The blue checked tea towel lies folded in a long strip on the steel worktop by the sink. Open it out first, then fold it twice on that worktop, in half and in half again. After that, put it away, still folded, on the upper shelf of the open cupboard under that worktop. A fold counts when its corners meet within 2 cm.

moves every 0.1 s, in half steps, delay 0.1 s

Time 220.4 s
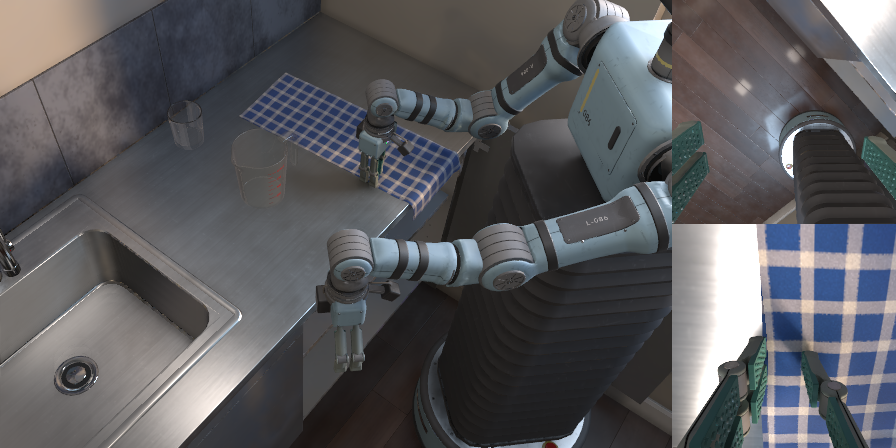C551 R534789523502600503556497583032e591746526 L512757398500600500488500599120e571709405

R504506505
R504506505500500500504
R504506507
R504506505500500500504
R504506507
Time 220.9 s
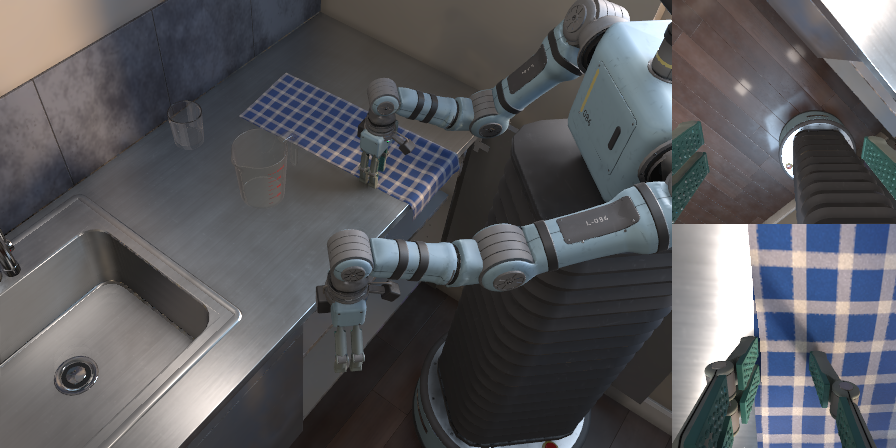C551 R534789524501600503556497583044e592746528 L512757398500600500488500599120e571709405

R504506505499500498504
R504506507
R504506505500500500504
R504506507
R504506505
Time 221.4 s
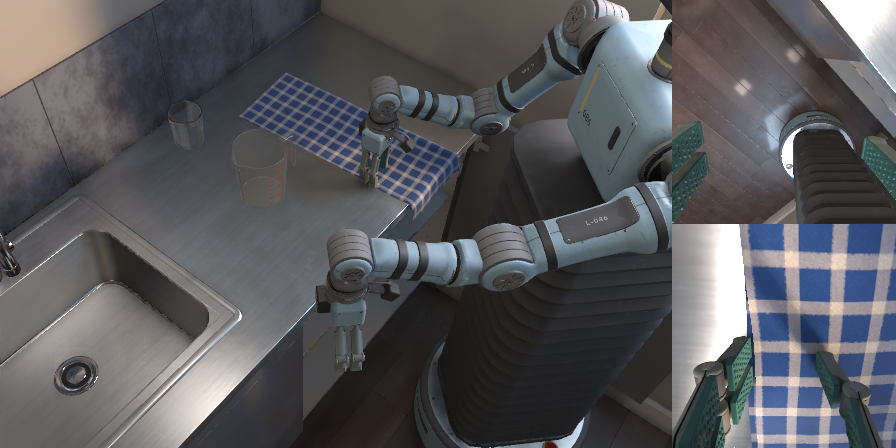C551 R535789525501600502556498583056e593747530 L512757398500600500488500599120e571709405

hold
hold
hold
R501504502505500496500
R500502500506500494490
R496502495507500496490
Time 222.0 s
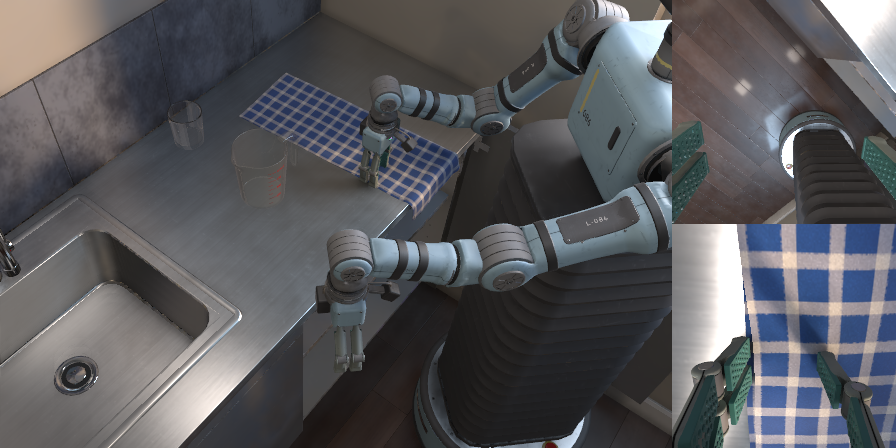C551 R535789526501600502556498583057e593747530 L512757398500600500488500599120e571709405

R494502489505500496490
R494502487505500496490
R491502486505500496490
R495504491500500500492
R499504498495500504500
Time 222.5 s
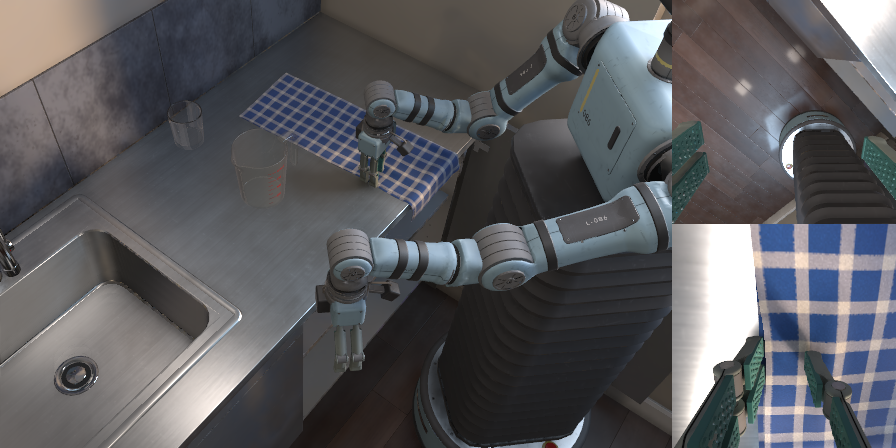C551 R534789523504600506556492583035e589745525 L512757398500600500488500599120e571709405

R501504504493500504500
R501506502491500505500
hold
R503504501498500501504
R503504501500500500500
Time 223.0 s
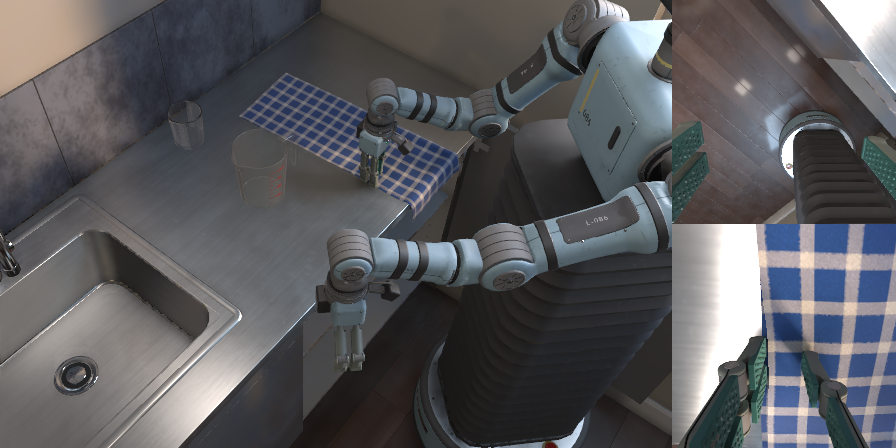C551 R534789523500600501556499583030e591746528 L512757398500600500488500599120e571709405

R501504504500500500507
R504504505
R504506505500500500504
R504506505
R504504505500500500504
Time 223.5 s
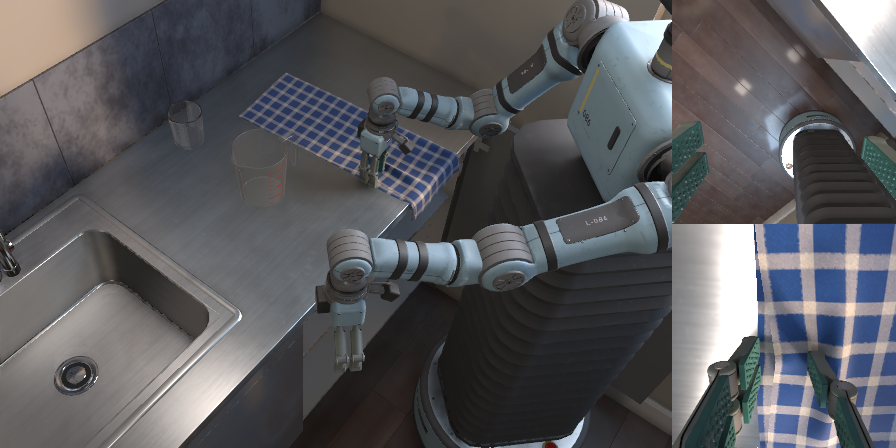C551 R534789524500600501556499583043e592746528 L512757398500600500488500599120e571709405

R504506505
R504506505500502500505
R504506507
R504504505499500498504
R504506507
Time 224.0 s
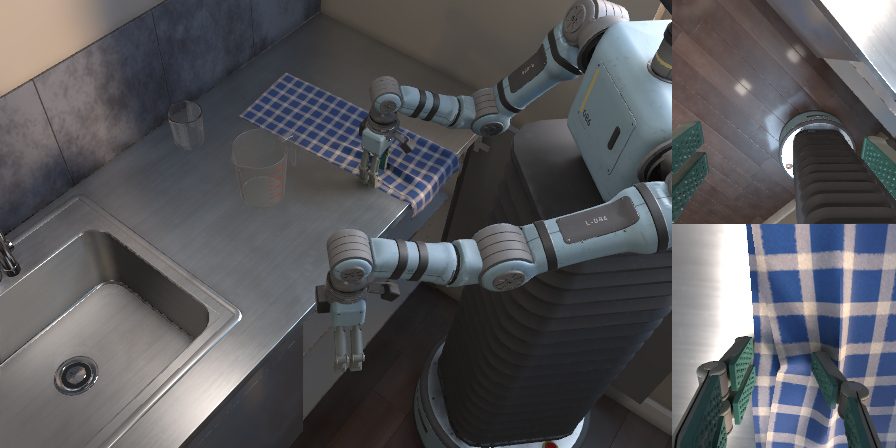C551 R535789525500600501557500582052e593747530 L512757398500600500488500599120e571709405

R504504505500500500500
hold
hold
hold
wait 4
R503504503494500502500
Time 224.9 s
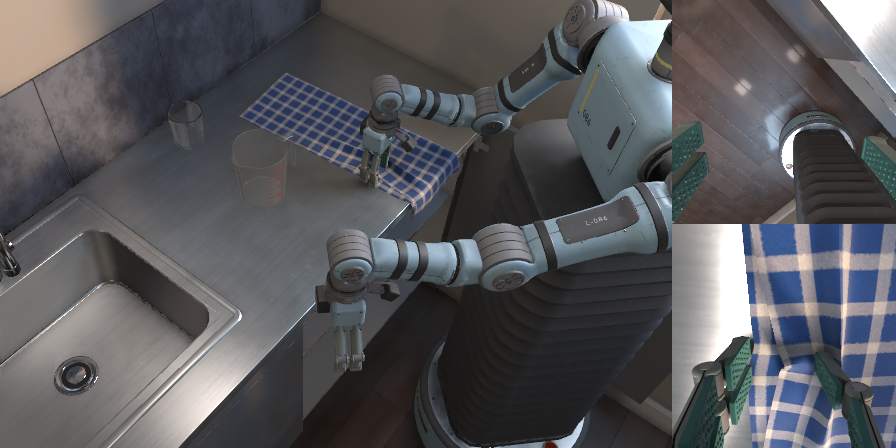C551 R535790525500600501556500583056e593747531 L512757398500600500488500599120e571709405

R503502503491500505490
R504500507493500504500
R507500508495500504481
R507502508
R507502508496500501490
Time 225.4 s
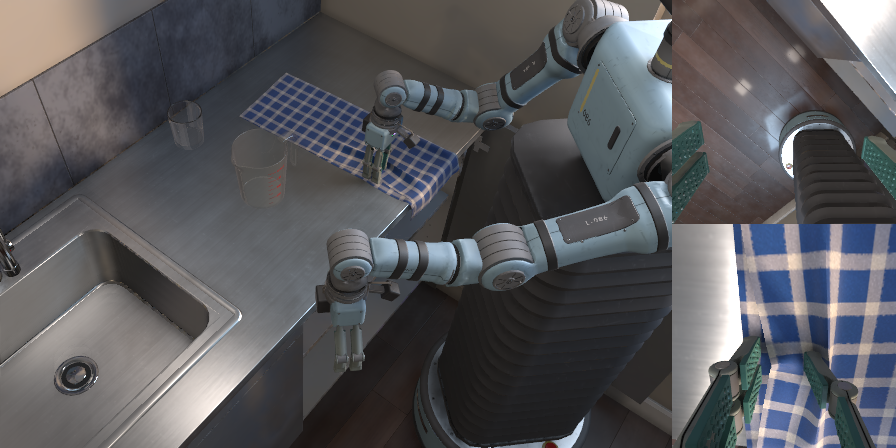C551 R536789527497600496556505583037e596747535 L512757398500600500488500599120e571709405

R507502510496500501500
R507502510496500501490
R507504510496500501490
R507504510497500503490
R507502510496500501491
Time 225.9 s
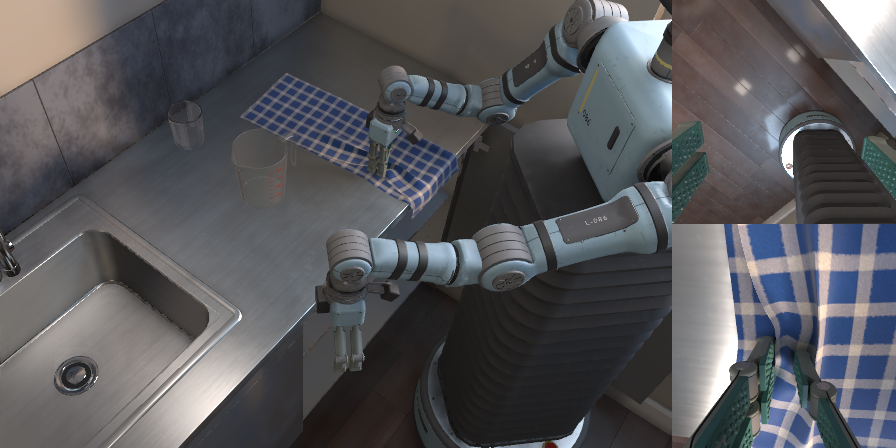C551 R538789529495600493556508582017e598747539 L512757398500600500488500599120e571709405

R507502510498500501494
R507502510
R507502508
R504502505
hold
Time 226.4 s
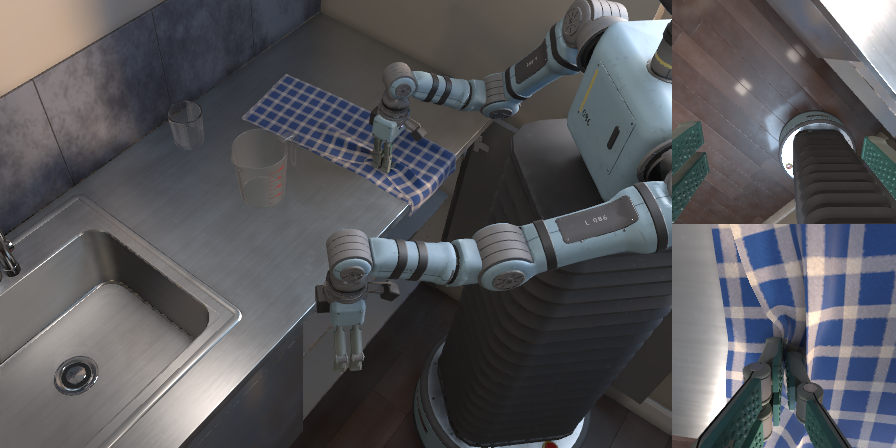C551 R539789532494600492556510582002e601747543 L512757398500600500488500599120e571709405

hold
hold
R512464517502494506500
R522432531503490510500
R518446524501492508500
